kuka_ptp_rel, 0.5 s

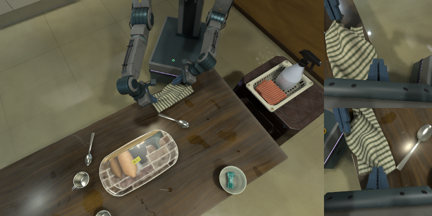R joints 46 -11 45 19 -102 -111, 677 -21 547, -25 41 -88, 85 53 0, 2. L joints 4 -9 98 32 -86 -70, 532 48 520, 25 -65 -72, -94 -33 -4, 2. Torso joints 514. Camera 1104 171 1418, -41 -15 -90, -28 96 -3

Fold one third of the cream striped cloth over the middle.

R: PTP_REL {A1 -0.33, A2 0.92, A3 4.52, A4 6.50, A5 -3.01, A6 5.83}
R: GRIP(0.0)
L: PTP_REL {A1 2.60, A2 1.58, A3 4.30, A4 2.16, A5 -6.49, A6 3.74}
L: GRIP(3.1)
